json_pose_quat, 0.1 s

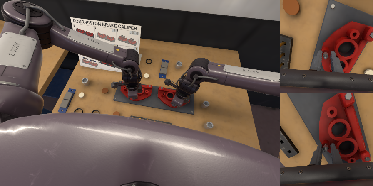R 385 -143 63, -1 0 -100, 94 -35 -1, 21. L 384 99 64, 0 0 -100, 97 22 0, 21. Base. Camera 117 11 690, 42 8 -90, 19 -98 0
{"right": {"position": [0.385, -0.143, 0.063], "rotation": [0.002, -0.821, -0.571, 0.002], "gripper": 0.021}, "left": {"position": [0.384, 0.099, 0.064], "rotation": [0.000, -0.623, -0.782, 0.002], "gripper": 0.021}, "base": [0.000, 0.000, 0.000]}

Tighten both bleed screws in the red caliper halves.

{"right": {"position": [0.385, -0.142, 0.063], "rotation": [0.002, -0.662, -0.749, 0.000]}, "left": {"position": [0.383, 0.099, 0.063], "rotation": [0.000, -0.420, -0.907, 0.001]}}
